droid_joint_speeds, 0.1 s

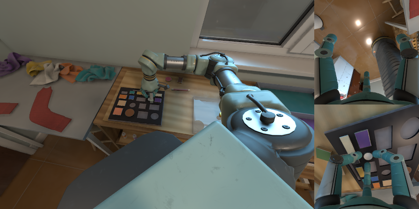R joints 63 48 -72 104 -144 111 103, 478 -257 49, 1 2 -100, -8 100 1, 29, tips 0 -21 145, 22 12 146, -17 13 146. L joints 131 70 -111 86 -131 139 -83, 426 511 342, -1 0 -100, 70 -71 0, 142, tips 0 82 147, 71 -41 147, -71 -41 147. Torso joints 354. Base. Head -34 54. Camera 86 -39 598, 48 -33 -81, -56 -83 0

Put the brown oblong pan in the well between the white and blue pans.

[0.15, 0.32, -0.09, -0.18, 0.24, -0.12, -0.90, 0.80, 0.000, 0.000, 0.000, 0.000, 0.000, 0.000, 0.000, 0.000, 0.000, 0.00, 0.00, 0.00, 0.00, 0.00, 0.00, 0.00, 0.00, 0.000, 0.000, 0.000, 0.000, 0.000, 0.000, 0.000, 0.000, 0.000, 0.000, 0.000, 0.000, 0.00, 0.00, 0.00]
